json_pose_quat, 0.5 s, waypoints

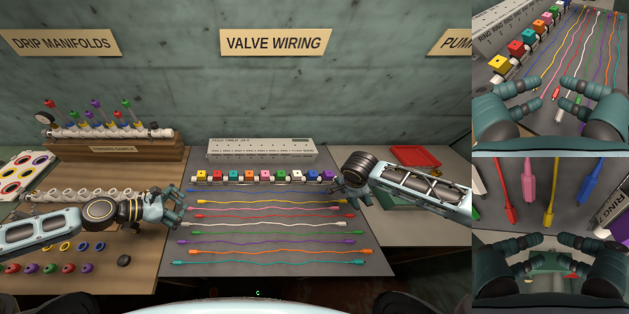R 415 -437 46, 8 -43 -90, 98 17 0, 16, tips 19 -16 109, 19 16 109, -19 16 109, -19 -16 109. L 357 160 97, 36 -77 -53, -90 -43 0, 21, tips 19 19 109, 19 -19 109, -19 -19 109, -19 19 109. Base. Head 0 49. Camera 131 0 592, 66 0 -75, 0 -100 0
{"right": {"position": [0.415, -0.437, 0.046], "rotation": [0.172, 0.626, 0.747, -0.144], "gripper": 0.016, "thumb": [0.019, -0.016, 0.109], "index": [0.019, 0.016, 0.109], "middle": [-0.019, 0.016, 0.109], "ring": [-0.019, -0.016, 0.109]}, "left": {"position": [0.357, 0.160, 0.097], "rotation": [0.261, 0.739, -0.467, 0.409], "gripper": 0.021, "thumb": [0.019, 0.019, 0.109], "index": [0.019, -0.019, 0.109], "middle": [-0.019, -0.019, 0.109], "ring": [-0.019, 0.019, 0.109]}, "base": [0.000, 0.000, 0.000], "head": [-0.001, 0.850]}

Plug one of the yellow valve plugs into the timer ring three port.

{"right": {"position": [0.416, -0.432, 0.035], "rotation": [0.154, 0.629, 0.750, -0.131]}, "left": {"gripper": 0.022, "thumb": [0.019, 0.020, 0.109]}}
